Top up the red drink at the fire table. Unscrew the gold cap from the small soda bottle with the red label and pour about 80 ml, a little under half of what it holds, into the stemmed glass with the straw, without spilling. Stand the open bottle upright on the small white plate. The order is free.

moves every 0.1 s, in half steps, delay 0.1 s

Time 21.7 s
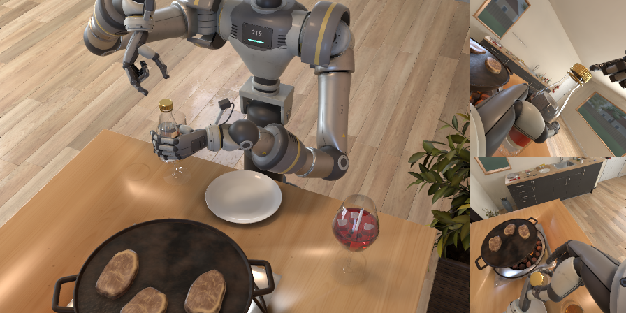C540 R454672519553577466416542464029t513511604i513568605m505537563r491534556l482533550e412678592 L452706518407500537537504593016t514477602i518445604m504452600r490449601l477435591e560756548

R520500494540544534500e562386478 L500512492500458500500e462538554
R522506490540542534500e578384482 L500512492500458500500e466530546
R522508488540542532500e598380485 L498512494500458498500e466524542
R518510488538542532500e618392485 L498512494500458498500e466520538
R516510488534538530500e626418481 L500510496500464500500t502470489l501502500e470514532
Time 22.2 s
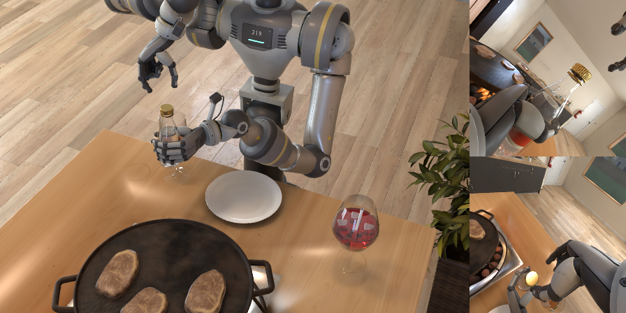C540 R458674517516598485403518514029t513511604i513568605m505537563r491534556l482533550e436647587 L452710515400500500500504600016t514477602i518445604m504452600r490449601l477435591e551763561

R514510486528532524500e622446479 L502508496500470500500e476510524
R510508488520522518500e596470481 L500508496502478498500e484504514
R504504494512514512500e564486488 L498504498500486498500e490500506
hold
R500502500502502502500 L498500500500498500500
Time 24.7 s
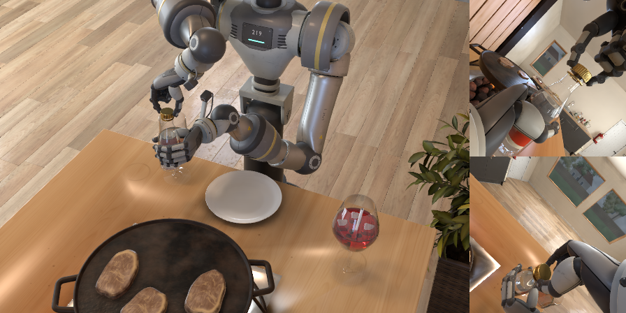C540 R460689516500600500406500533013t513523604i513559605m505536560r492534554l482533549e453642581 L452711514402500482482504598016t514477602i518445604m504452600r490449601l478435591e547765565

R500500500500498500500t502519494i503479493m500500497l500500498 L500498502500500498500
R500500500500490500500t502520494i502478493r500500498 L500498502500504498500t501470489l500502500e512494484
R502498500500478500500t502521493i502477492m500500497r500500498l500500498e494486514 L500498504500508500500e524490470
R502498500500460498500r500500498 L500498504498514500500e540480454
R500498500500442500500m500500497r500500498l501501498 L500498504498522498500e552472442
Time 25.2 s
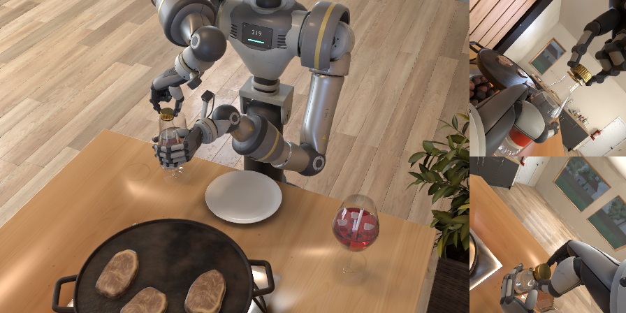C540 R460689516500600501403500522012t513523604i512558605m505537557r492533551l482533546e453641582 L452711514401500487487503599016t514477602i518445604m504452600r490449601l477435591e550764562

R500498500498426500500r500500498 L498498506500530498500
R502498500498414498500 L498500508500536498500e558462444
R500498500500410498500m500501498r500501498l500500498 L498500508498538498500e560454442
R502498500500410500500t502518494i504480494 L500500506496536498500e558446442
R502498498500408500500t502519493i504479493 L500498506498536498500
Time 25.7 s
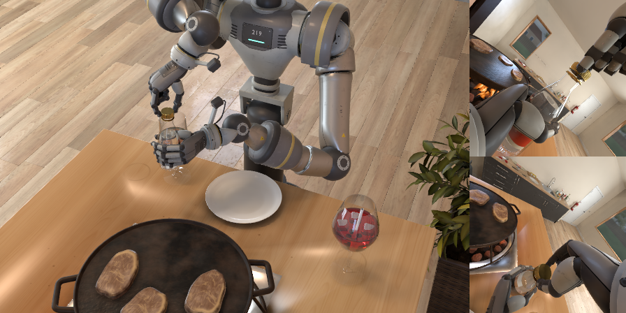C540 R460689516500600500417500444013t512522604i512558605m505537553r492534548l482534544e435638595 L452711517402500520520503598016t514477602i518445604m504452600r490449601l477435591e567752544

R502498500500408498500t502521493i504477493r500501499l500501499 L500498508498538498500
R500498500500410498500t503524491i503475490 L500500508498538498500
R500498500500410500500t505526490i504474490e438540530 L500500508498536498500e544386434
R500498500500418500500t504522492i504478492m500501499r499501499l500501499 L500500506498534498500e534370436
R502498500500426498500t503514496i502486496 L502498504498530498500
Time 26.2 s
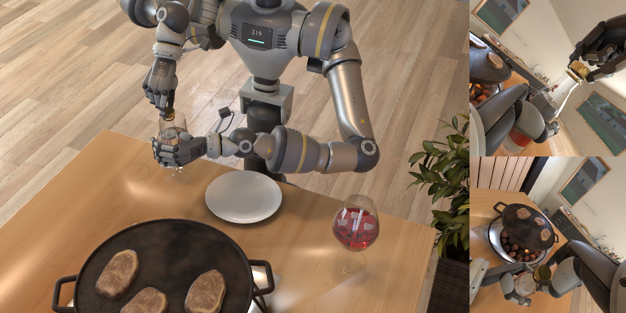C540 R460688516499600500478500402013t512522604i512557605m505538553r492535547l482535543e420645603 L453711519413499549549504587016t514477602i518446603m504452600r490448601l477435591e577734531

R502498498500432498500i502487496 L502498504498528498500e504350454
R500498498500436498500r500501500 L502500502500530498500
R500498500500444500500t502518495i503484495l500500501 L504500502500534496500
R500500502500458500500t502521494i503481494 L504498504498536496500
R502500502502472500500t503527490i504474490m500499501 L504498506498538498500
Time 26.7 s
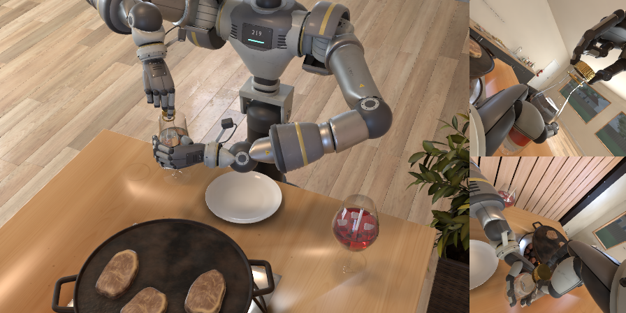C540 R460688515500600499535500406014t512522604i512557605m505538552r491536547l482536542e412656604 L454711520430499571571504570016t513477602i519446603m504452600r490448601l478434591e576698521

Rt504528489i505473489 L502498506498538498500r501508497
Rt504529488i502470487 L502498506498538498500
R500502500500500500500t509535483i500465481 L502498506500534498500
Rt509534484i504467483 L502498506500526498500
Rt508530487i503470487 L502498504500518498500
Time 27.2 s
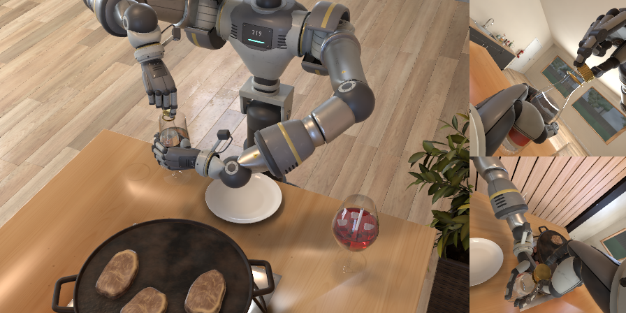C540 R460688515500600500543500410012t511523604i513557605m505538553r491536547l481536543e411659603 L456712522457500590590503543016t512477602i519446604m504452600r490448601l478434591e563686520

Rt506526490i503475490 L500498502500512498500
R502496502t504520493i503480493 L500498502
R502486502t503516496i498484495
R502468500t507520493i495479492 L500498502498500500500t504470488
R500458500t507522492
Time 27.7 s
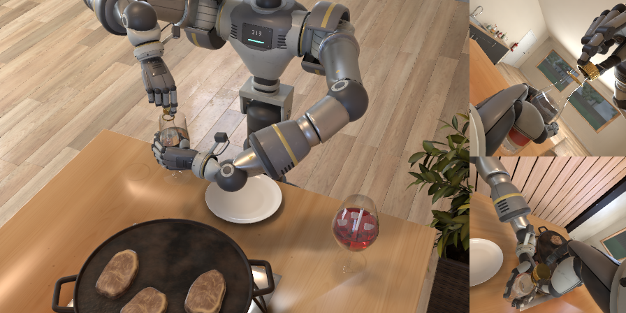C540 R460685516500600500543500410013t514522604i513557605m505538553r491536547l481536543e412658603 L457711523462500593593503538016t513477602i519446604m504452600r491448601l478434591e561685520

R500460500t504519494i502482495e506496494 L500498500
R500468500t500516495i501484495e504504490
R500484500i502485496e502506494
Rt498513497i502487497
Rt498511497i502488497
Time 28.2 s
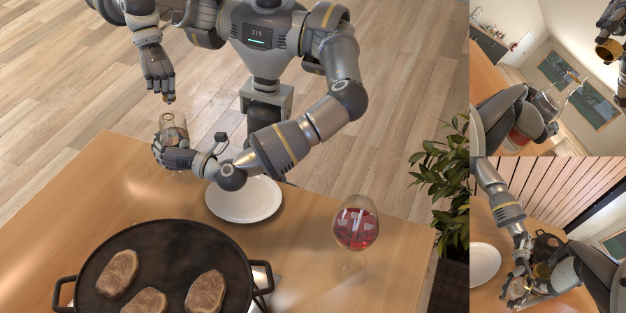C540 R460678515500600500543500410013t516523604i512558605m505538553r491536547l481536543e413658601 L457711522462500593593503538015t513477602i519446604m504452600r491448601l478434591e561685520

Rt498510497i502489497
Rt499509498i502490498 L502500500500498500500
Rt499510498 L506500498500494500500
R498500504t500515496i502484496 L514500494500490500500
R490504510500502500500t500518495i502482494 L526502490500482500500
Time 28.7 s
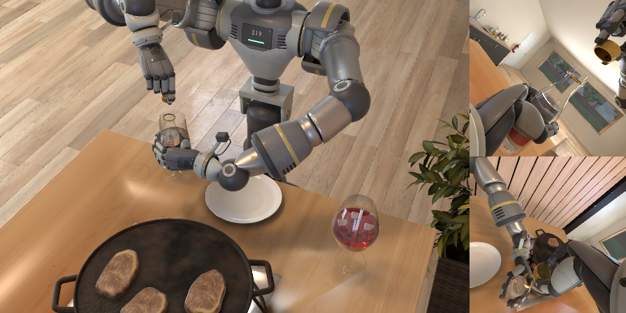C540 R460678516500600500543500410013t514522604i513558606m505538553r491536547l481536543e413658601 L458712522459500591591503541015t513477602i519446604m504452600r491448601l478434591e563686520

R478508518500506500500t501517495 L536504486498474500500
R462516528500510500500t500515496i502485496 L544506484498466498500
R448524540500514500500t500514496i502486496 L548508482500462498500
R434530550500518500500 L550508482500462498500
R426534556500520500500t500513497i502487497 L548508482500462498500
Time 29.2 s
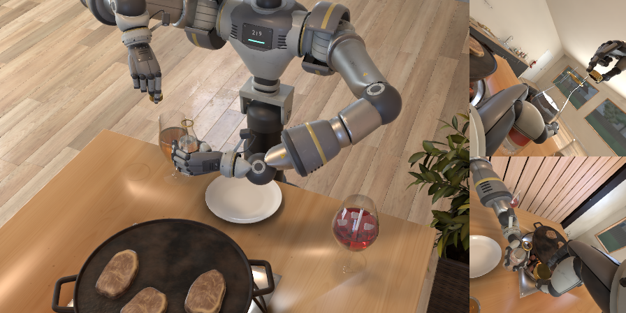C540 R449683524500600500533500406013t514522604i512557605m505538553r491536547l481536543e405662612 L469714516433501574574502567015t513477602i519446604m504452600r491448601l478434591e585690522

R422536560500520500500e460524580 L546506482500462498500
R426534556500520500500t500512497i502488497 L544506484500464498500
R442528544500516500500t500510497i502489497 L538504488500472500500
R458524532502510500500t500508498i502491498 L530504490500478500500e542550526
R464522526502510500500i501492498 L522504490500480500500
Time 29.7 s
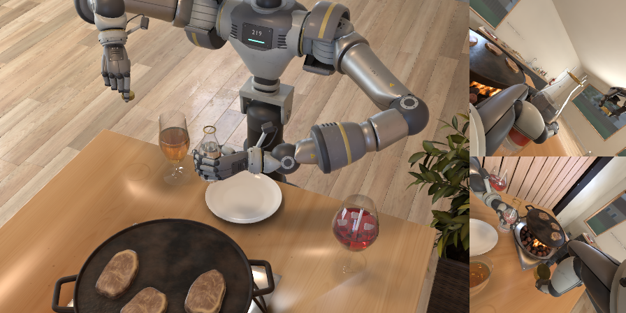C540 R432692537500600500518500402014t513521604i513557606m505538553r491536547l481536543e397668630 L479715512414501551551501586015t513477602i519446604m504452600r491448601l478434591e602704529

R466522524502510500500t500511497i501489497m500500501r500500501l501499501 L518504494500484498500
R476524520500506500500t501515496i502485496 L518502496500486498500
R484524514500504502500t501516496m500501500r500500499 L520498494500486500500
R486524510500504502500t501516496i503484496m500500499r500500499l500500499 L520500490500486500500
R486524510500504500500 L520498490498484500500
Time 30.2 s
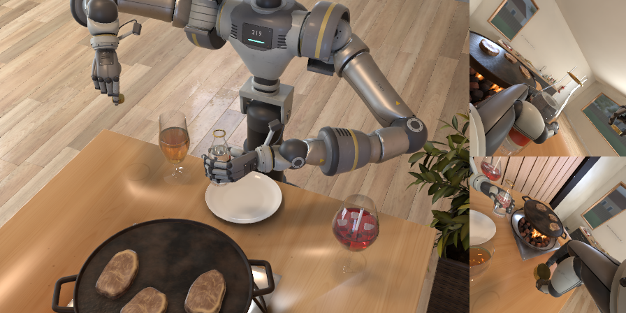C540 R425698542500600500512500401013t513522604i513558606m505538553r492536547l482535543e395673636 L483717509408502539539500592015t513477602i519446604m504452600r491448601l478434591e606726539

R486524512500504500500t501514496i502485495 L516498492498484500500
R486542510500506500500t501512497i501487496 L522502492500480500500t504470489l499503501
R490572508500506500500t501509498i501490497e494522518 L536504486500470500500
R494596504500506500500t500510498i501489498e494528514 L546506482500464500500
R498602504t501514497i502486497e494532510 L550504482502462500500
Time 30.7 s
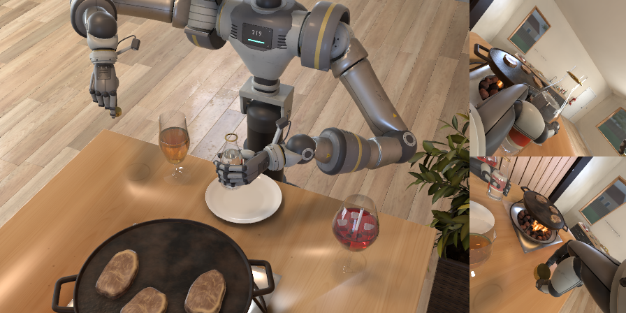C540 R423711544500600500508500400014t513522604i513558605m505538553r492536547l482535543e394677640 L490718506402503520520500598016t514477602i519446604m504452600r491449600l477434591e606741549

R500604502500504500500t501515496i502485496e494532506 L556504482506468498500
R500604500500504500500t501513496i502487496e496530498 L566502484510474498500
R502604500500504500500t501510497i502490497 L580500484514482500500
R502606500500504500500t500507498i501493498m500500501l500500501 L592498487520492500500
R500600500498504500500t501508498i501492498r500500501 L600496489526498502500
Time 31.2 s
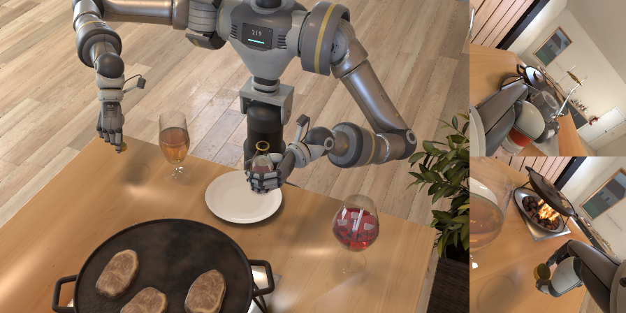C540 R423742544500600501503501400014t513522604i513558605m505537553r492536547l482535543e392687640 L511719500400503496496489599016t514477602i519446604m504452600r491449600l477435591e616746564

R500592500498504500500t501513497i501487497m500500502 L606494489528502502500
R500576502t502521494i503480494m500500501 L600494489528504502500e596374529
R500556502500502500500t502523492i503477492 L588494492524502500500t502470489l501502500e572390532
R500542500t502520494i504480493m500500499r500500499 L580496490522502500500e548426536
R498532500t501517495i503482494l500500499 L582494490524502502500e524478542
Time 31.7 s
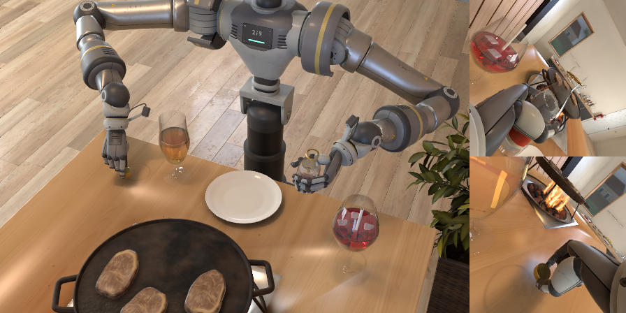C540 R423760544500600500501500400012t513523604i512557605m505537554r492536548l481535543e392694637 L536718497400503499498465594016t514477602i519446604m504452600r491449600l478434591e637719573

R498524500t501513497i503485496 L588494488528502502500
R500516502t501512497i501487497 L578494490530502502500
R502508500t501510498i501490498 L558492488532502502500
R500504500t500505499i500496499 L536492488536502502500
Rt500501500i500500499 L518490486538502502500
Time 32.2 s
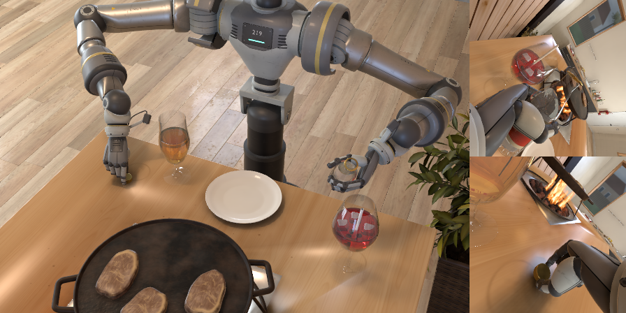C540 R423764544500600500501500400014t512521605i513557606m505537553r492536547l481535543e393695636 L554717494400501501500439580016t514477602i519446604m504452600r491449600l478434591e639720578

Rt500500499i500501500 L506490486538500502500
L500490484538500502500
Rt500499500i501500500 L500492484534500500500
Rt500498500i500502500 L502492486528500500500
R500496500t500493500i500506500m500500502r500500501l500500501 L500494490522500500500
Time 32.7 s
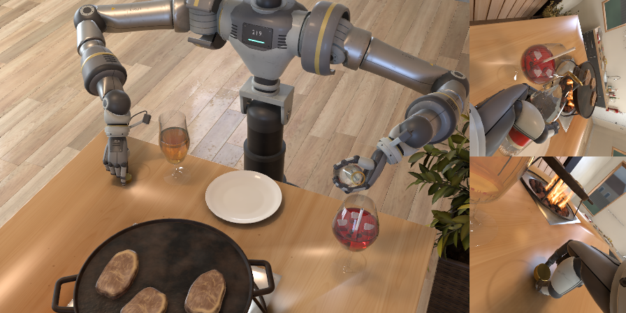C540 R422764544500600500501500400017t512519604i513559605m505537553r492536547l481535543e393695637 L555715490400499501501417556016t514477602i519446604m504452600r491449600l478434591e639710571

R500488500t500490500i500511500m500500505r500499504l501498502 L500494492516500500500
R500488500t500493500i500509500r500499503l501498504
Ri500503500m500500505r500499505l501499503
Rm500500504l500500502
Rm500499504r500500503l500501503
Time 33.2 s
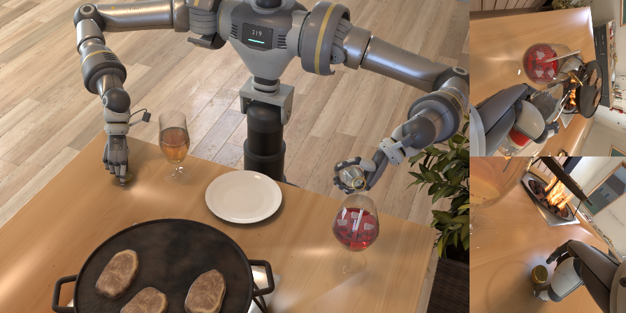C540 R422763544500600500501500400030t512511604i513569605m505537559r492535552l482533546e392695637 L555714489400498501502413550016t514477602i519446604m504452600r491449600l478434591e639707569

R500498500
R500482500r500500502l500500501 L500498500504500500500
R500460500l500500501 L500498500508500500500
R500438500e500474508 L500494500512500500500
R500420500r500499501e500468512 L498494500516500500500
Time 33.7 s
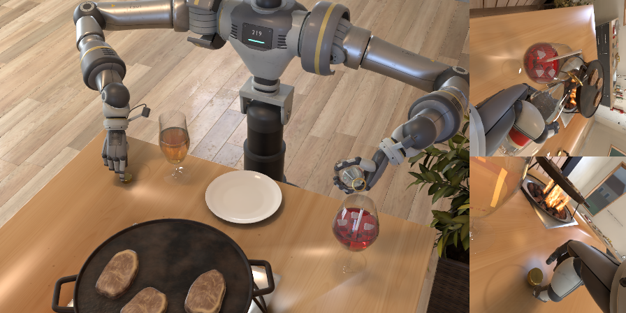C540 R423757544500600500501500400029t512511604i513568605m505536562r492535555l482534549e392693638 L555714489400498500502412547016t514477602i519446604m504452600r491449600l478434591e639706568

R500410500e500466514 L498492498520500500500t504463482i498522492m500503501r499502500l499504501
R500406500 L500490500522500500500
R500412500l501499501 L500490502522500500500
R500426502 L500490502518500500500
R500446502 L500490502516500500500
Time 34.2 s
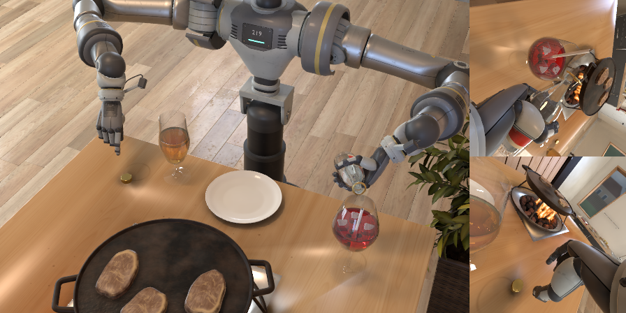C540 R423732544500600500501500400029t512511604i513568605m505536562r492534556l482533550e393684641 L555712489400497500503404528014t514476602i518446603m504453602r489448601l477434592e638699565

R498464500 L500490502514500500500m500504499r501504499l500503500
R498482500 L500490500512500500500
R500494500 L498490500512500500500
L498492502512500498500
R500500500 L500492502510500500500
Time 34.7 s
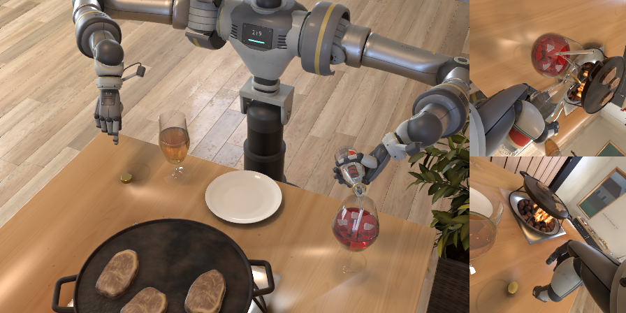C540 R422727544500600500501500400029t512511604i513568605m505536562r492534556l482533550e393683641 L554709489400497499503401516014t514476602i518446603m504453602r490448601l477434591e637696563

L500494500506500500500
L500496500504500500500
R500500500
hold
hold
